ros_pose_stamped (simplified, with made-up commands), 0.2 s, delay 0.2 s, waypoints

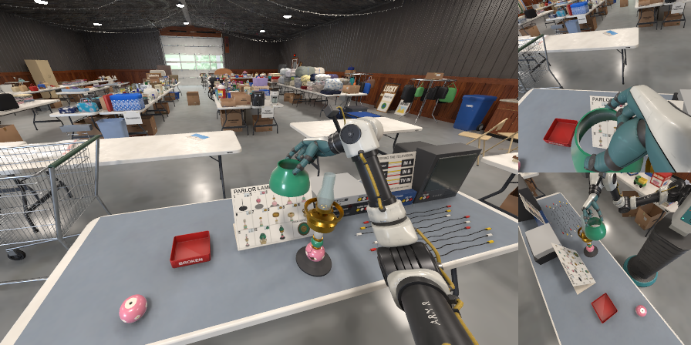R 560 -363 1256, 18 68 -71, 97 -25 0, 51, tips 14 2 125, 15 92 126, 6 45 63, -10 42 56, -22 42 51. Base. Camera 82 -42 1530, 81 -35 -47, -40 -92 0
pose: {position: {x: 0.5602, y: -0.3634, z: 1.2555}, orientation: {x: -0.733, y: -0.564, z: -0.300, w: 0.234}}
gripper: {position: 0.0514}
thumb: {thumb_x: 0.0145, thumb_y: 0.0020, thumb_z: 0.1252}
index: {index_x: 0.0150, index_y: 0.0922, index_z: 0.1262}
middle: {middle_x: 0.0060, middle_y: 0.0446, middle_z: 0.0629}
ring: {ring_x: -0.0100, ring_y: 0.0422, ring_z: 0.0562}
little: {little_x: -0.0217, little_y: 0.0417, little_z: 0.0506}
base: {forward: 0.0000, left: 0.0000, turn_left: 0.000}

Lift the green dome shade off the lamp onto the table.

pose: {position: {x: 0.5687, y: -0.3003, z: 1.1705}, orientation: {x: -0.730, y: -0.567, z: -0.300, w: 0.236}}
gripper: {position: 0.0365}
thumb: {thumb_x: 0.0160, thumb_y: 0.0226, thumb_z: 0.1252}
index: {index_x: 0.0162, index_y: 0.0717, index_z: 0.1265}
middle: {middle_x: 0.0060, middle_y: 0.0446, middle_z: 0.0628}
ring: {ring_x: -0.0095, ring_y: 0.0409, ring_z: 0.0575}
little: {little_x: -0.0214, little_y: 0.0417, little_z: 0.0505}
base: {forward: 0.0005, left: -0.0001, turn_left: 0.001}
